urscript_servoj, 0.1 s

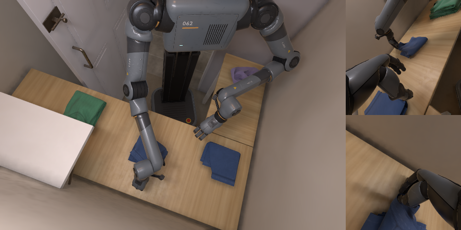R joints 31 16 -22 50 15 -65 52, 617 -273 833, -30 21 -93, 77 -52 -37, 6, tips 17 36 124, 24 58 125, 6 58 125, -13 57 121. L joints 18 51 -63 123 29 -46 18, 403 43 945, -2 -2 -100, -56 83 0, 59, tips 17 -9 124, 27 -84 125, 6 -85 125, -16 -85 121. Torso joints 834. Base. Camera 634 -217 1887, -32 11 -94, 11 99 8
servoj([0.5370, 0.2878, -0.3831, 0.8708, 0.2695, -1.1261, 0.9135]) # right
rq_move(240) # right
set_thumb([0.017, 0.036, 0.124]) # right
set_index([0.024, 0.058, 0.125]) # right
set_middle([0.006, 0.058, 0.125]) # right
set_ring([-0.013, 0.057, 0.121]) # right
servoj([0.3149, 0.8981, -1.0977, 2.1443, 0.4995, -0.8000, 0.3144]) # left
rq_move(98) # left
set_thumb([0.017, -0.009, 0.124]) # left
set_index([0.027, -0.084, 0.125]) # left
set_middle([0.006, -0.085, 0.125]) # left
set_ring([-0.016, -0.085, 0.121]) # left
set_torso([0.834])
set_base([0.000, 0.000, 0.0000])

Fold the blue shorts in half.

servoj([0.5322, 0.2932, -0.3889, 0.8748, 0.2533, -1.1036, 0.9166]) # right
rq_move(214) # right
set_thumb([0.017, 0.029, 0.124]) # right
set_index([0.025, 0.064, 0.125]) # right
set_middle([0.006, 0.063, 0.125]) # right
set_ring([-0.014, 0.064, 0.121]) # right
set_ring([-0.016, -0.084, 0.121]) # left
set_base([0.000, 0.000, 0.0004])
